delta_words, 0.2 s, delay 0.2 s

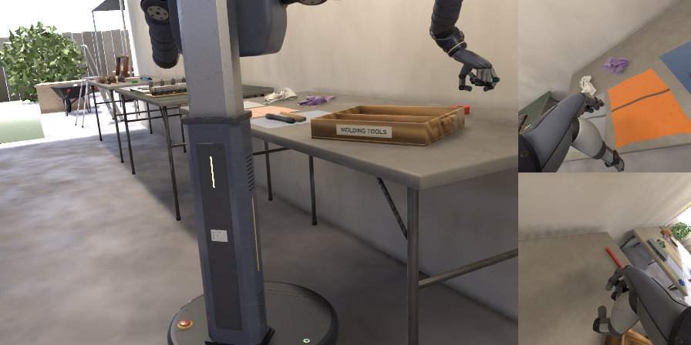R 650 194 1526, 0 100 0, 77 0 -64, 19, tips 17 23 106, 17 70 108, 6 44 74, -10 40 66, -22 39 59. L -187 63 2141, 0 100 0, -77 0 -64, 96, tips 15 12 123, 21 -106 124, 4 -106 125, -13 -107 122, -28 -104 102. Base. Camera 1086, -2 25 97, 100 8 0

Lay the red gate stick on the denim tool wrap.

R right 55 down 13 near 71 tipaway 1 cw 9 tipright 1 close 1t500500500i499500499m500500500r500500500l500501499 L right 0 B500500500
